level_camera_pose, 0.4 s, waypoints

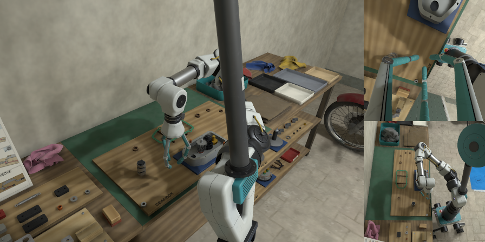R -13 752 819, 1 100 1, 60 0 -80, 34, tips 0 -24 200, 20 12 199, -20 12 199. Base. Camera 872, 2 56 83, 100 -3 0
R497688455501600501560500420034t500500500i500500500m500500500 B500500500

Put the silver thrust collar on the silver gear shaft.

R474702426500600500556500417034t500499500
